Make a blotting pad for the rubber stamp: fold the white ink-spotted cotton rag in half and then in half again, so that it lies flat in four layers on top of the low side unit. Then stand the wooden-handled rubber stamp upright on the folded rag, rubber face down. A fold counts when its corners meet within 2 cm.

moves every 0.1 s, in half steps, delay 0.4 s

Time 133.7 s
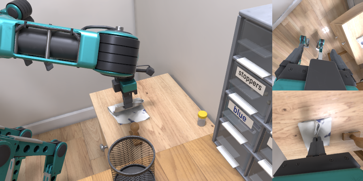C538 R482649418500600500535500406003e485558354 L398617445500600500591500459094e332591460

hold
R501508498
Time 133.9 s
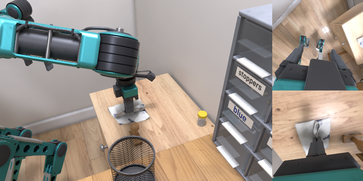C538 R483653416500600500535500406003e485559354 L398617445500600500591500459094e332591460

R502514496
R503518495
R503516495500500500519
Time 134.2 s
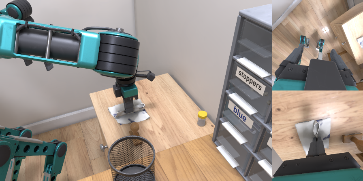C538 R483653417500600500535500406003e485558354 L398617445500600500591500459094e332591460

hold
hold
